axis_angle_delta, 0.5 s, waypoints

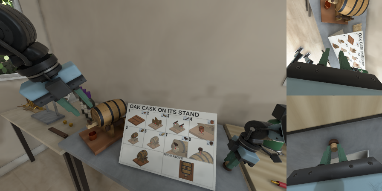R 555 -400 34, 9 24 -97, -92 38 0, 21. L 492 184 353, 40 -22 -89, 54 -73 42, 31. Base. Camera 214 0 493, 94 0 -34, 0 -100 0

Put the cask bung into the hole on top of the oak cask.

right position: -0.1 0.0 3.7; rotation: 0.69 -0.31 0.65 0.7; gripper: 0.1
left position: 0.0 -0.1 0.0; rotation: -0.89 0.46 -0.01 0.6
base: 0.0 0.0 0.0
